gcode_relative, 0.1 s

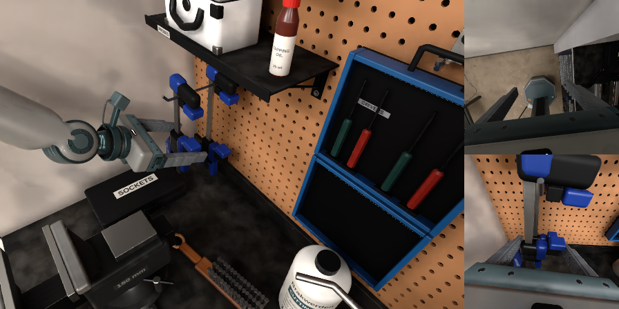R 440 -809 227, 4 -88 -46, -99 2 -12, 101. L 512 -103 423, 0 0 -100, 0 -100 0, 128. Camera -4 -553 667, 54 -49 -69, -63 -77 5

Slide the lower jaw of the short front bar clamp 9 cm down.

T1 G91 G1 X-0.2 Y0.2 Z-5.4 A0.0 B0.0 C0.0 S91.8
